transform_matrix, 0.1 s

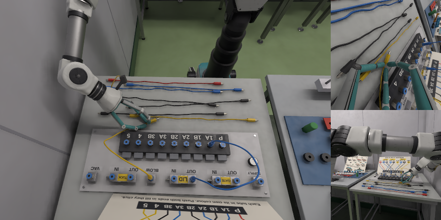R 507 -457 15, 22 62 -75, 90 16 40, 10, tips 0 -10 199, 10 5 199, -10 6 200. Base. Camera 762 -381 654, -43 0 -90, 3 100 -1
matrix: -0.370 0.903 0.220 0.507 0.765 0.162 0.623 -0.457 0.527 0.398 -0.751 0.015; gripper: 0.010; thumb: 0.000 -0.010 0.199; index: 0.010 0.005 0.199; middle: -0.010 0.006 0.200
base: 0.000 0.000 0.000

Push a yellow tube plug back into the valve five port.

matrix: -0.400 0.894 0.201 0.503 0.744 0.189 0.641 -0.458 0.536 0.406 -0.741 0.014; gripper: 0.012; thumb: 0.000 -0.014 0.200; index: 0.010 0.006 0.199; middle: -0.011 0.006 0.199
